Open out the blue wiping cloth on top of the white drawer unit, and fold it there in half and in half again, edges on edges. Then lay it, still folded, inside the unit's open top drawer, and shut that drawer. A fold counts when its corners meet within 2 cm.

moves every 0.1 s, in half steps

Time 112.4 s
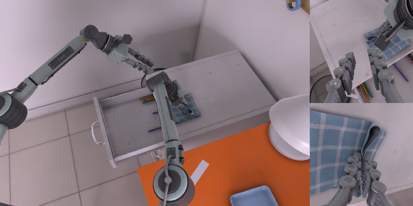C558 R530705376546587519580450533002e510644280 L493671397578563496495499400024e394643332

R510492492
R508518494
R504522498
hold
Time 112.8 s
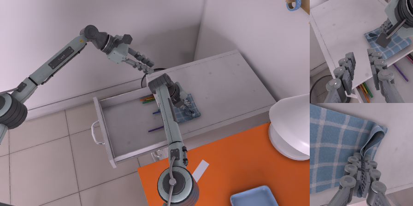C558 R532707375546587519580450533002e513644279 L493672397578563496495499400024e394643332

hold
hold
hold
R500496500500500500538
R500494500
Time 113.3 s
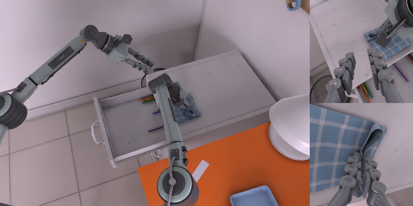C558 R531707375546587519580450533002e513644279 L493671397578563496495499400024e394643332

R504492500
R508490502
R512490504
R512490504
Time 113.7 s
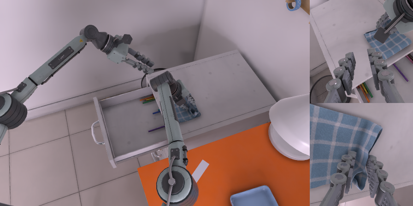C558 R533705376546587519580450533027e512644279 L493671397578563496495499400024e394643332

R512486504
R512480504
R508472504
R500464502
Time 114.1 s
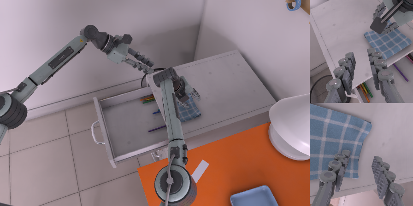C558 R536700376546587519580450533040e511642280 L493671397578563496495499400024e394643332

R480450494
R464446487
R474464490
R492490496
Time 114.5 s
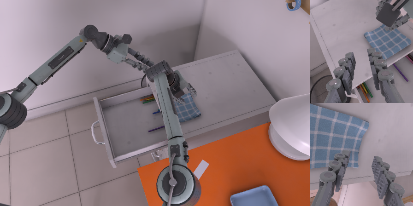C558 R530691374546586519580450533040e513636278 L493671397578563496495499400024e394643332

hold
hold
R514510484506496486500
R531522469510492474500
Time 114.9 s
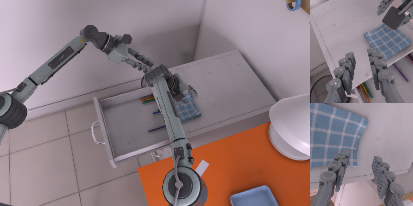C558 R532692372552582523576443533040e516635277 L493671397578563496495499400024e394643332

R533530463512490474500
R525532468510490478500
R518534476508494484500
R512538486504496490500
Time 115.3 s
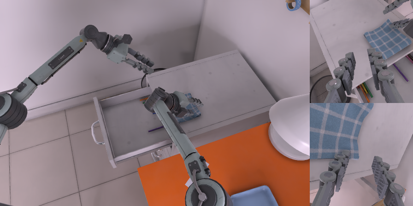C558 R537699366562572532564430532040e527633269 L493671397578563496495499400024e394643332

R506542492
R502540496500500498500
R500524498
R500506500
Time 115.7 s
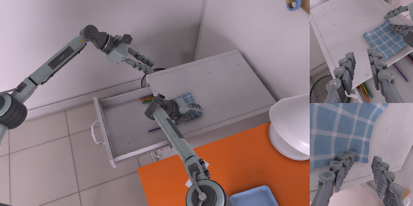C558 R538706365563570532563429532039e528637270 L493671397578563496495500400024e394643332

R506478504
R514458506
R528462510
R538482515
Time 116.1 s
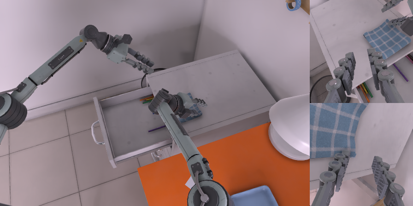C558 R541700367563570532563429532040e529634269 L493671397578563496495500400024e394643332

R530508513
R516530506
R504536502
R500532500
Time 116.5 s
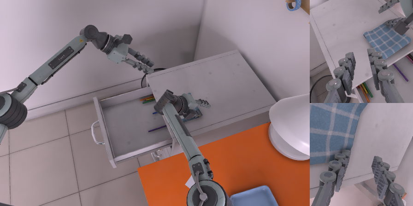C558 R546704368563571532563429532040e529638269 L493671397578563496495500400024e394643332

R500518500
hold
hold
R498496500
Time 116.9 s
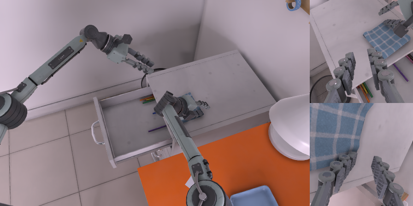C558 R546706368563571532563429532038e529639270 L493671397578563496495500400024e394643332

R496468500
R488442502e494464498
R462446511
R434466521
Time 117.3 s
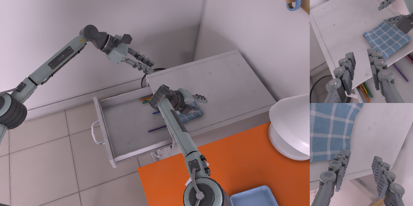C558 R539697370563571532563429532040e527634270 L493671397578563496495500400024e394643332

R424478527
R430478525
R456486515
hold
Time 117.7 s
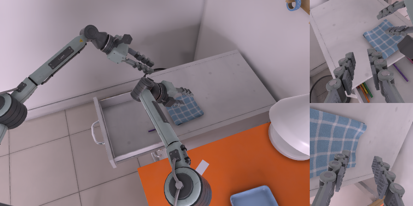C558 R528693374563571532563429532040e517633276 L493671397578563496495499400024e394643332

R500500500
hold
R506502498
R536506493
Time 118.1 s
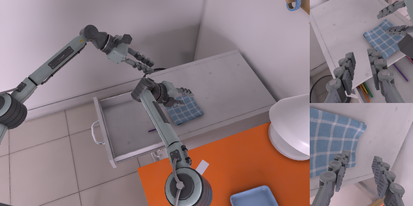C558 R529693374563570532563429532040e517633276 L493671397578563496495499400024e394643332

R566512487
R576516483
R568518483
R552522487
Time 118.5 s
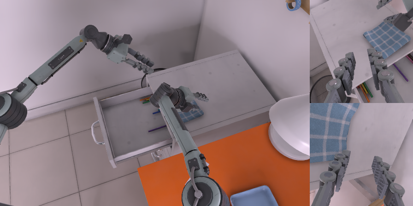C558 R544697370563571532563429532040e526634271 L493671397578563496495500400024e394643332

R538526493
R520528496
R508532498
R500534500
